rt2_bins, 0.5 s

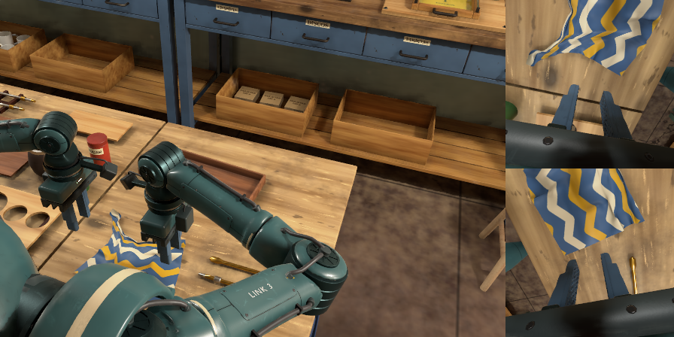R 407 -86 94, 0 0 -100, 100 0 0, 30. L 416 123 95, 1 0 -100, -100 -1 -1, 30. Base. Camera -148 -415 816, 74 23 -63, 33 -94 4

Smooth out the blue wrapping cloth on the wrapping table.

0 137 131 124 128 128 128 214 133 113 124 128 128 128 213 128 128 128
